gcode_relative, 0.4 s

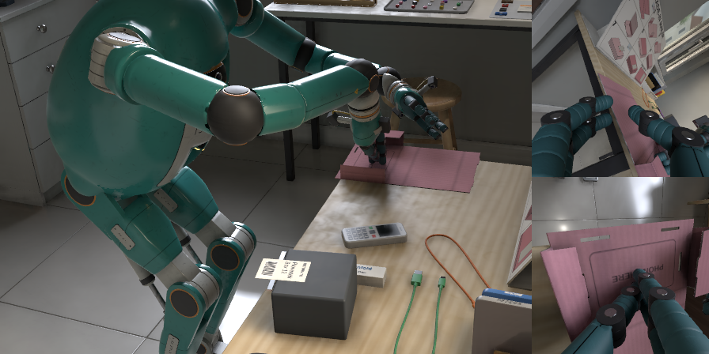R 514 3 17, 0 36 -93, 0 93 36, 0, tips 0 21 144, 12 24 158, -12 23 157. L 600 182 34, 67 -73 -11, -40 -49 78, 17, tips 0 18 145, 12 -16 147, -12 -17 146. Base. Camera 915 -1310 725, -39 79 -47, 91 41 -8

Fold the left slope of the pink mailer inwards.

T2 G91 G1 X-14.7 Y3.2 Z12.6 A9.2 B-10.2 C5.0 S17.6
